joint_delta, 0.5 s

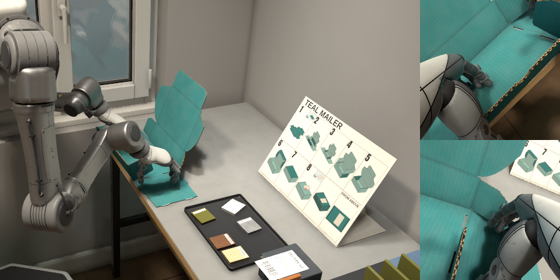R joints -7 17 -36 116 -17 -71 64, 467 -168 772, 9 20 -98, 94 -35 1, 84, tips 10 0 134, 25 101 135, 6 101 135, -11 102 131. L joints 8 23 -52 115 5 -71 38, 444 52 761, -11 -6 -99, -91 41 8, 90, tips 10 0 134, 25 -102 136, 6 -110 132, -11 -99 131. Torso joints 792. Base. Camera -361 -1423 1775, 55 67 -50, 80 -60 8

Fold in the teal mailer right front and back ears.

R498507503504505500500499i500500500m500500500r500500500 L509497500484530482498505t499505500i500494500m501505505r500491500 T499 B500500500
